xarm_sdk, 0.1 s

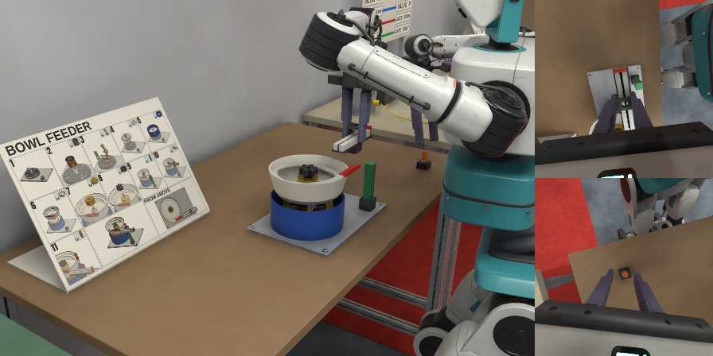R 244 -351 88, -22 14 -97, 55 83 0, 45. L 357 -3 190, 0 0 -100, -98 17 0, 28. Base. Camera -3 1279 640, 38 -84 -39, -91 -42 0
right.set_servo_cartesian([243.6, -350.5, 87.7, 180.0, -15.2, 146.5])
right.set_gripper_position(302)
left.set_servo_cartesian([357.2, -2.7, 189.8, 179.9, 0.3, -100.0])
left.set_gripper_position(186)
base.move(0.0, 0.0, 0.0)

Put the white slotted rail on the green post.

right.set_servo_cartesian([243.5, -350.4, 87.9, 180.0, -15.2, 146.5])
left.set_servo_cartesian([353.1, -3.3, 189.1, 180.0, 0.1, -99.9])
left.set_gripper_position(0)
base.move(0.1, 0.0, 0.0)
